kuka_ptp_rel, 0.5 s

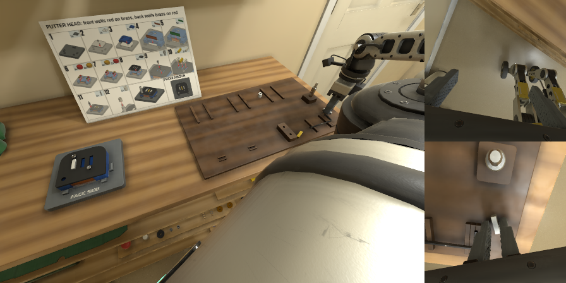R joints 72 113 -99 79 -77 67 -38, 154 -680 28, 0 1 -100, 0 -100 -1, 15. L joints 105 83 -81 124 -74 109 -140, 310 342 224, 0 0 -100, -7 -100 0, 110. Torso joints 414. Base. Head -44 51. Camera 95 -53 431, 46 -43 -78, -69 -72 0

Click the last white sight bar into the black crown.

R: PTP_REL {A1 -0.07, A2 0.05, A3 0.17, A4 0.05, A5 0.01, A6 0.12, A7 0.02}
R: GRIP(0.0)
